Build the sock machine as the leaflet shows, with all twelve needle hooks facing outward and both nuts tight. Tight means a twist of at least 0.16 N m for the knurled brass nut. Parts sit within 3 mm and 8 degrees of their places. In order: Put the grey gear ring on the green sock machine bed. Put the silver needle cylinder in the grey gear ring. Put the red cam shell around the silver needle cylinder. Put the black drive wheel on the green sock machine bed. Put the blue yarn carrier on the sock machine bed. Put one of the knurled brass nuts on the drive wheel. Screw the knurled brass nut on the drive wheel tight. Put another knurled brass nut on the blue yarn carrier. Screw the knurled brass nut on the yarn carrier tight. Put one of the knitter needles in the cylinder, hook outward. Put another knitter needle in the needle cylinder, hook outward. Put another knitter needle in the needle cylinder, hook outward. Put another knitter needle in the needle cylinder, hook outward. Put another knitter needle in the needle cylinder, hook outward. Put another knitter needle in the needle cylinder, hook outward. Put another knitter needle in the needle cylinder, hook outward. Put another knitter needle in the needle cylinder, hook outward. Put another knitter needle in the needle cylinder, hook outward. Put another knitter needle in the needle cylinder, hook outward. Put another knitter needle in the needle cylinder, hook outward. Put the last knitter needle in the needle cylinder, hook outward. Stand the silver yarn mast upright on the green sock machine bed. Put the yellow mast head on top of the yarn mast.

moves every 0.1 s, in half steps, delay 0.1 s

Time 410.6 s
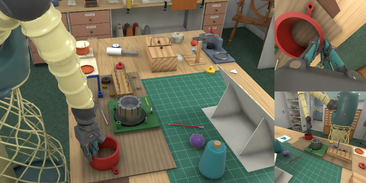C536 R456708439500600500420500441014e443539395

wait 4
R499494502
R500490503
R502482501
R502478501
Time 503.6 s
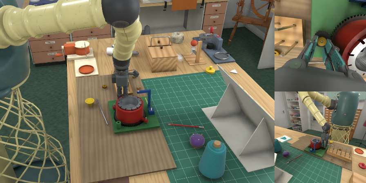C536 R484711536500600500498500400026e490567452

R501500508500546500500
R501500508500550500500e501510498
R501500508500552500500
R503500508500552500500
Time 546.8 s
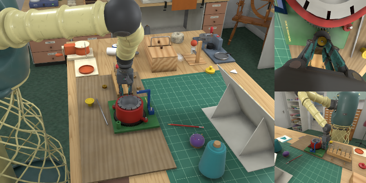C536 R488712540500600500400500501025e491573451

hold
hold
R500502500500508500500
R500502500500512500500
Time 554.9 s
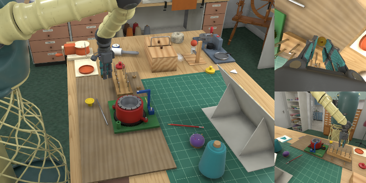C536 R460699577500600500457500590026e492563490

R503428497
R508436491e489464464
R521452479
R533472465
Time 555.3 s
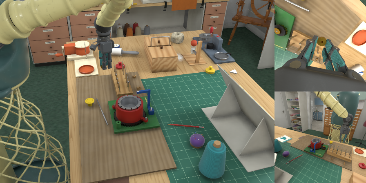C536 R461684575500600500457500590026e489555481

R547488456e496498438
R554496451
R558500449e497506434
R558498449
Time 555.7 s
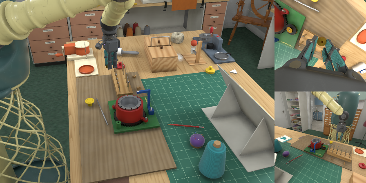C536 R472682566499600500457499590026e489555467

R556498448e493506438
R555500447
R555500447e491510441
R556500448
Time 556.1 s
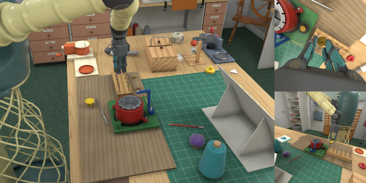C536 R484682554499600500457499590026e487556453

R556500448e489510445
R555498450
R553500448e488510450
R555500450
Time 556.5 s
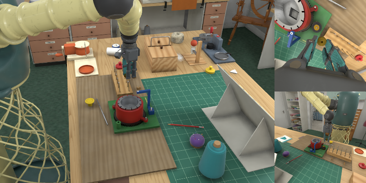C536 R496682543499600500457499590026e484558441

R555500450e487512454
R556498451
R555496450e486512458
R555496450
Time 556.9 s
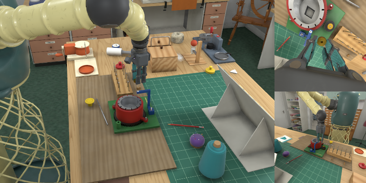C536 R508682532499600500457499590026e481561432

R553500448
R552502450e489514467
R545512457
R536522465
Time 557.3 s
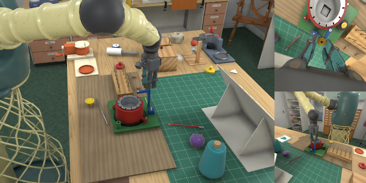C536 R518682522499600500457499590026e479563426

R521522479
R507516492
R499508502
hold
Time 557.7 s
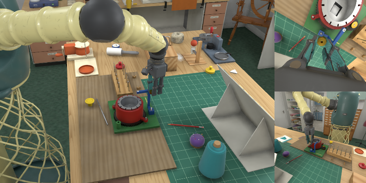C536 R524686516499600500457500590026e479566424

hold
hold
R500508500
R500516500e504512501
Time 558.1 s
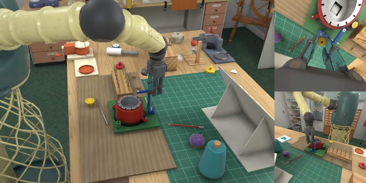C536 R524687517499600500457500590026e479566425

R498526499
R498530499
R499534502
R499534502e509518508
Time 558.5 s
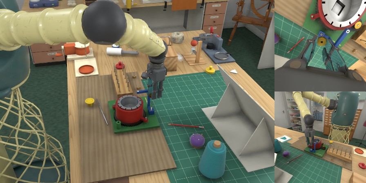C536 R524692516499600500457500590026e481568426

R499534502
R499534502
R499534502
R499532502
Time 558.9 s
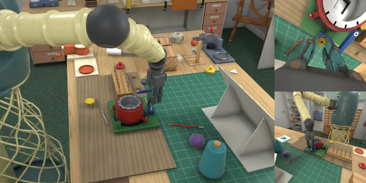C536 R523700516499600500457500590026e483572428

R497526500e506516505
R499518502
R500508500
hold
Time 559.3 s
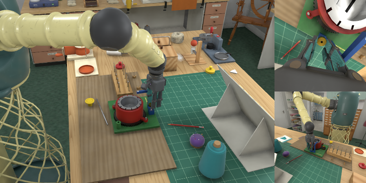C536 R524706516499600500457500590026e484575430

hold
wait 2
R499500502
R497502503
R497504503
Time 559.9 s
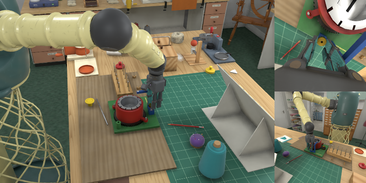C536 R523706516499600500457500590026e484575430

R499506502
R500508500
R500508500
R499506502
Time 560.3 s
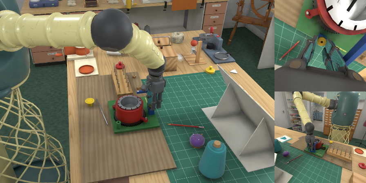C536 R523708517499600500457500590026e485576431

R499506502
R499506502
R500506500
R500504500
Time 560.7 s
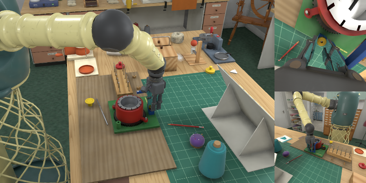C536 R523709517499600500457500590026e485576431

R499504502
hold
hold
hold
R500504500500510500500e500506497
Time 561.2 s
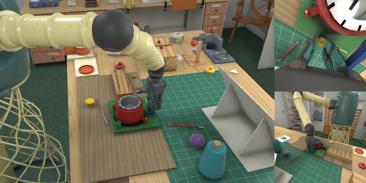C536 R523710517499600500457500590026e485576431

R501504498498520499500
R500504497498528499500
R500504497500534500500
R500504497500538500500e500502497
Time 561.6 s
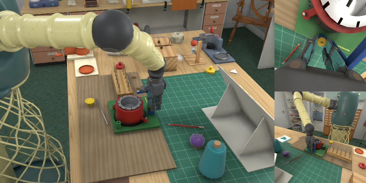C536 R524710516499600500469500595026e485576431

R498504496500538500500
R498504496500538500500
R498504496498538499500e498500499
R498504496498538499500
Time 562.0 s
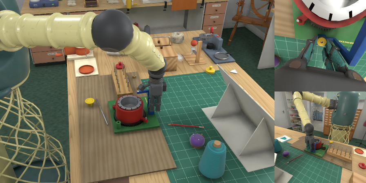C536 R524710515499600500499500600026e485576431

R498504496500538500500
R498504496500538500500
R497504497500538500500
R495504496500538500500e500502497
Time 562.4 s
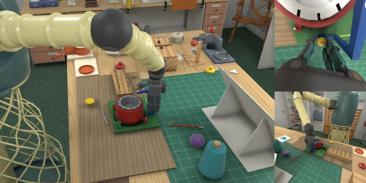C536 R524710514500600500527500596026e485575431

R495504496500538500500
R495504496500540500500
R495504496500540500500e498500499
R495504496500538500500
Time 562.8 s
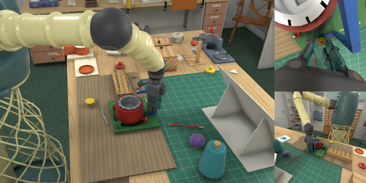C536 R523710513500600500550500587026e484574430

R494504498500538500500
R494504498500538500500e500500500
R494504498500538500500
R494504498500538500500
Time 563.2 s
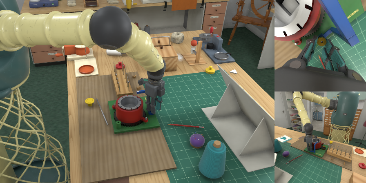C536 R522710513500600500574500567026e484573430

R494504498500538500500e502500501
R493504499498538499500
R493504499500538500500e500500503
R494504500500538500500
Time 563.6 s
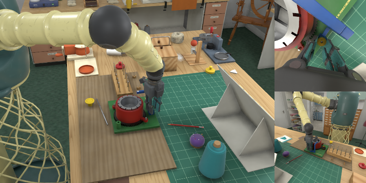C536 R521710512500600500590500544026e484572430

R493504499500538500500e500502500
R493504499499538502500
R494504500499538502500
R494504500500530500500
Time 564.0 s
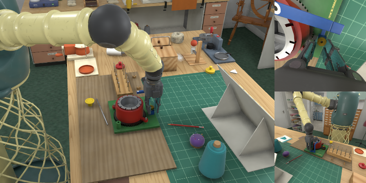C536 R521710512500600500599500517026e484572430

R494504500500520500500e500504500
hold
R497504500499504502500
hold
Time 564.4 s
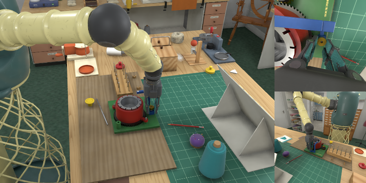C536 R520710512500600500600500505026e483572430

hold
R499502502
R499502502500500500515
R497500500500500500506
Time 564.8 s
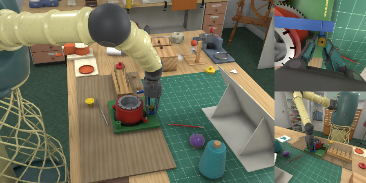C536 R520710512500600500600500504026e483571430

hold
R499498502
R499500502500498500500
R502500501500484500500
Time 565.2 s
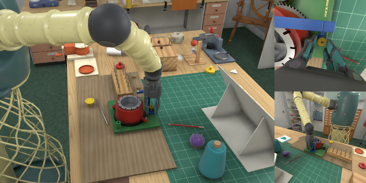C536 R520710512500600500600500505032e483571430

R504500501500464500500e501506498
R506500502500446500500
R507500504500434500500e501510498
R509500505500426500500
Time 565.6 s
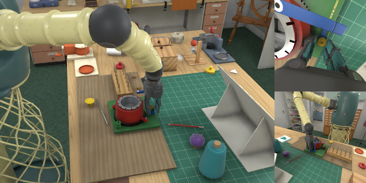C536 R521710512500600500591500541032e484573430

R508500507500426500500e503510500
R508498507500426500500
R505500507500426500500e502508501
R503500508500426500500
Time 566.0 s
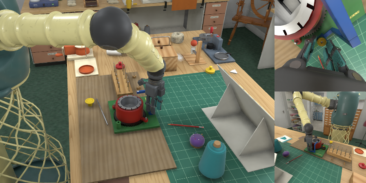C536 R523710513499600500556500583032e484574430

R502500510500426500500e502508501
R502498510500426500500
R501500508500426500500e503508500
R499498510501426498500
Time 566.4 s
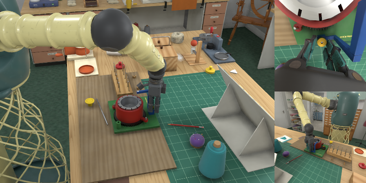C536 R523710515499600500504500600032e485576431

R499500510501428498500e502506501
R498500509500442500500
R498498506500460500500
R499496504500480500500
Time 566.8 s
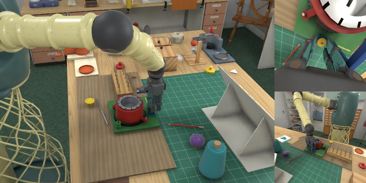C536 R523710516499600500464500593032e485577431

R499498502500494500489
R499500502
hold
hold
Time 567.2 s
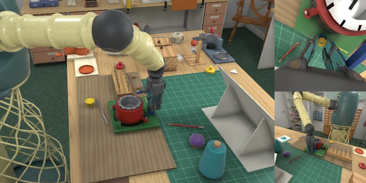C536 R523710517500600500459500591025e485576431

R500500500500502500500
R500500500500512500500e500504497
R501500498500522500500
R500500497500534500500
R501500496498542499500e498498499
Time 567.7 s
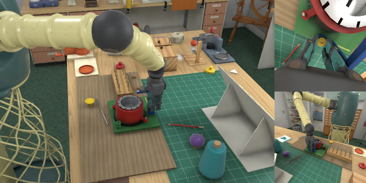C536 R523710516499600500473500596025e485576431

R500500494498546499500
R500500494500548500500
R500500494500548500500e500498497
R498500496500546500500
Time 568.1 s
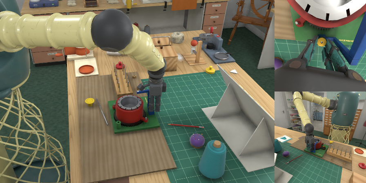C536 R524710515500600500508500600025e485576430

R498500496500548500500
R497500495500548500500e498498499
R497500495500546500500
R497500495500546500500
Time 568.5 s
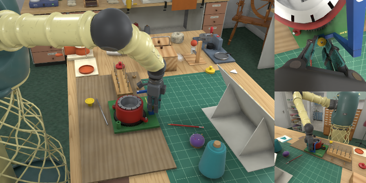C536 R523710514500600500543500590025e484575430

R495500496499548502500e498498499
R495500496499548502500
R495500496500546500500
R494500495498546499500e498496499
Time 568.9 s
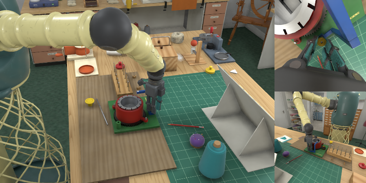C536 R522710513499600500569500573025e484574430

R494500498498546499500
R494500498500546500500
R494500498500546500500
R494500498499548502500e498498499
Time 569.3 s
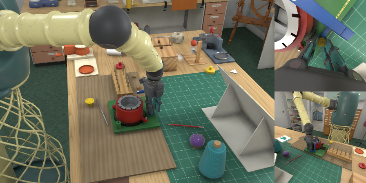C536 R521710512500600500591500541025e484572430

R493500499499548502500
R493500499500544500500
R494500500500536500500e502498501
R494500500500524500500
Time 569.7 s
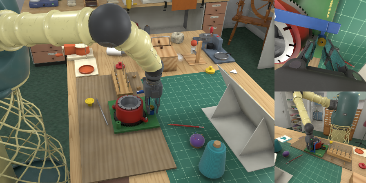C536 R520710512500600500599500512025e483572430

R497500500500512500500
hold
hold
hold
R497498500500500500514
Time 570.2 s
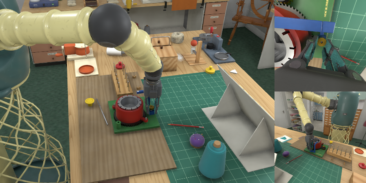C536 R520710512500600500600500504025e484572430

R497498500500500500508
hold
hold
R500498503500498500500
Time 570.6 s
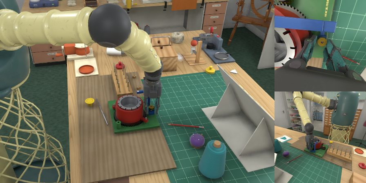C536 R520710512500600500600500504033e483572430

R503498503500484500500
R504500501500464500500
R506500502500446500500e501508498
R507498504500434500500
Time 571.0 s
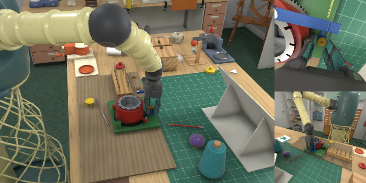C536 R521710512500600500596500528033e484572430

R507500504500426500500e501510498
R507502504498426499500
R506500505498426499500e502510501
R505498510500426500500
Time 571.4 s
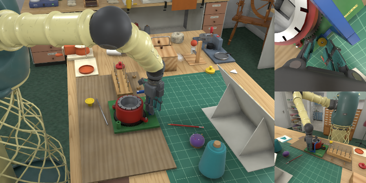C536 R522710513500600500567500574033e484574430

R505498510500426500500e503510500
R505498510500426500500
R502500510500426500500e503508503
R499500510500426500500
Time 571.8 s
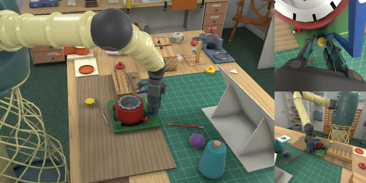C536 R523710514500600500524500597033e485575430

R499498510500426500500e502506501
R499498510500428500500
R498500509500442500500
R498498506500460500500e500504500
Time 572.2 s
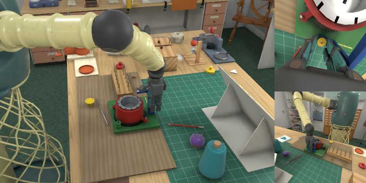C536 R523710516500600500467500594033e485576431

R497498503500480500500
R499500502500494500489
hold
hold
